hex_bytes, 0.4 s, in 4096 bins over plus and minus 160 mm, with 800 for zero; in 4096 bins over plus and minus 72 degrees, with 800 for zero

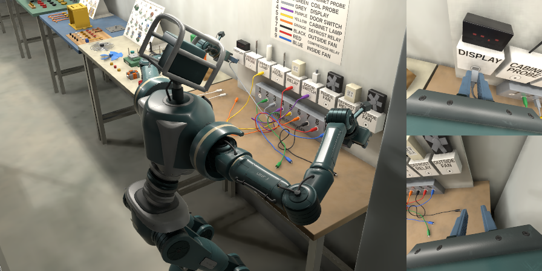R 472 772 1175, 51 71 49, 70 0 -72, 30. L 122 826 2043, 68 57 46, 55 1 -83, 15. Base. Camera 1021, -2 53 85, 100 4 0

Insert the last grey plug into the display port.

800800800800800800B9B84B80886D800800800FFF800800800
